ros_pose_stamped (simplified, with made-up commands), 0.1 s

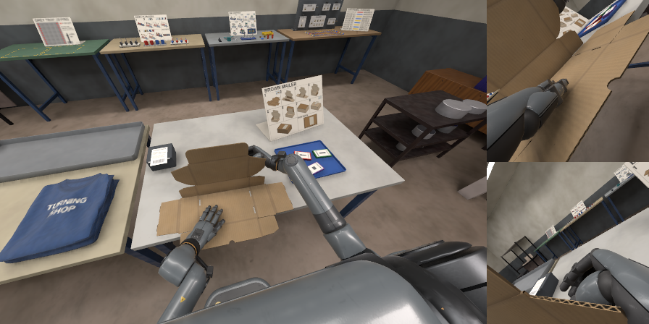R 569 -115 958, 4 97 -23, 100 -4 0, 13, tips 17 32 123, 25 61 125, 6 61 125, -14 62 121. L 364 56 767, 18 -10 -98, -85 48 -21, 30, tips 58 -103 74, 33 -143 94, 6 -155 98, -22 -145 96. Base. Head -14 49. Camera 125 -20 1460, 64 -16 -75, -25 -97 0
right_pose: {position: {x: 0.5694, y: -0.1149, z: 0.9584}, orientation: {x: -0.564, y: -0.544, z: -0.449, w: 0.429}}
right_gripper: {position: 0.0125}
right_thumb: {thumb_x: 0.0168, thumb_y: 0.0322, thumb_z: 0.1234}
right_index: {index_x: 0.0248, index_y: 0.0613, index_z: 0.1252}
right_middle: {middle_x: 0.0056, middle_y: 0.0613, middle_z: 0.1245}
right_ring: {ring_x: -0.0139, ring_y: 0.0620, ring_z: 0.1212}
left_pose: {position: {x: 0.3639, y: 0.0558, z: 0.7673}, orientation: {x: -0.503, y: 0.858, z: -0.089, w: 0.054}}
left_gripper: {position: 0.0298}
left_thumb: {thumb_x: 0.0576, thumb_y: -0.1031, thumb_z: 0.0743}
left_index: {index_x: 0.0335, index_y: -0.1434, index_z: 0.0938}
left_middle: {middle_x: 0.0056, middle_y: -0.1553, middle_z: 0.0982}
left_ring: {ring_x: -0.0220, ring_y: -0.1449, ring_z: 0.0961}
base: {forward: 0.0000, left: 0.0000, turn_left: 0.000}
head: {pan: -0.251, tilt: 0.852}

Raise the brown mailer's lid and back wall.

right_pose: {position: {x: 0.5196, y: -0.1132, z: 0.9605}, orientation: {x: -0.574, y: -0.586, z: -0.400, w: 0.408}}
right_gripper: {position: 0.0133}
right_thumb: {thumb_x: 0.0178, thumb_y: 0.0312, thumb_z: 0.1244}
right_index: {index_x: 0.0249, index_y: 0.0612, index_z: 0.1252}
right_middle: {middle_x: 0.0056, middle_y: 0.0607, middle_z: 0.1238}
right_ring: {ring_x: -0.0143, ring_y: 0.0619, ring_z: 0.1213}
left_pose: {position: {x: 0.3609, y: 0.0576, z: 0.7593}, orientation: {x: -0.506, y: 0.859, z: -0.070, w: 0.039}}
left_gripper: {position: 0.0153}
left_thumb: {thumb_x: 0.0575, thumb_y: -0.1031, thumb_z: 0.0744}
left_index: {index_x: 0.0335, index_y: -0.1454, index_z: 0.0928}
left_middle: {middle_x: 0.0056, middle_y: -0.1461, middle_z: 0.1084}
left_ring: {ring_x: -0.0210, ring_y: -0.1396, ring_z: 0.1014}
base: {forward: 0.0001, left: 0.0000, turn_left: 0.000}
head: {pan: -0.252, tilt: 0.852}
